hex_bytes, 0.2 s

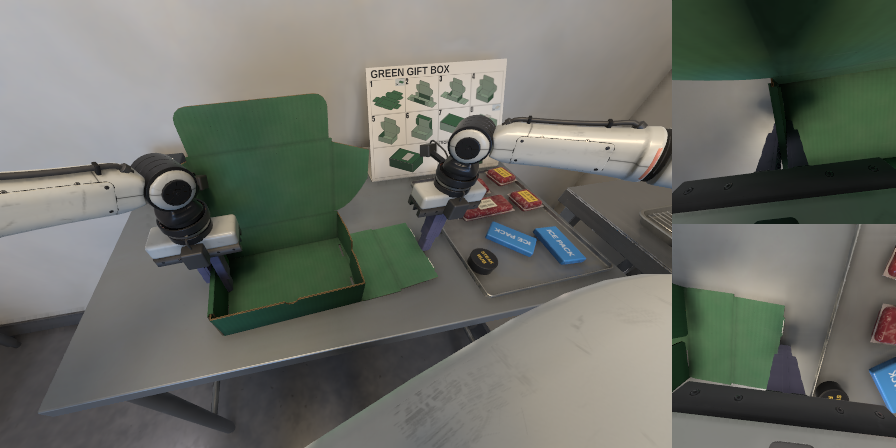R 204 472 378, -4 100 -1, 97 5 25, 0. L -227 471 272, -1 100 0, 97 1 26, 9. Base. Head -27 47. Camera 493, 0 73 68, 100 0 0

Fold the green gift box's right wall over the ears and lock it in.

7F77A17128E57F17EAFF8800800800800800800FF1800800800800800
